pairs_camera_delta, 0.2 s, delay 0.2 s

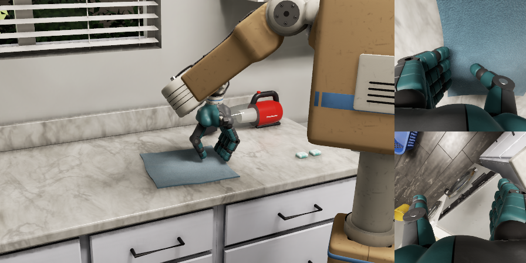R 888 -96 1648, -1 94 34, -94 -13 32, 156, tips 0 -96 181, 43 93 184, 14 93 184, -14 93 184, -43 93 184. L 55 69 1701, -2 94 35, -95 10 -31, 45, tips 0 37 180, 43 -34 183, 14 -34 183, -14 -34 183, -43 -34 183. Camera 1607, 1 -94 -35

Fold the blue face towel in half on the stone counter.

R: position x=+0 y=+0 z=+0 rotation rx=+0.1 ry=+0.0 rz=+0.0 | L: position x=+0 y=+10 z=+3 rotation rx=-0.3 ry=-0.6 rz=+0.2 grip=-1 thumb thumb_x=+0 thumb_y=+0 thumb_z=+0 index index_x=+0 index_y=+0 index_z=+1 middle middle_x=+0 middle_y=+0 middle_z=+1 ring ring_x=+0 ring_y=+0 ring_z=+1 little little_x=+0 little_y=+0 little_z=+1
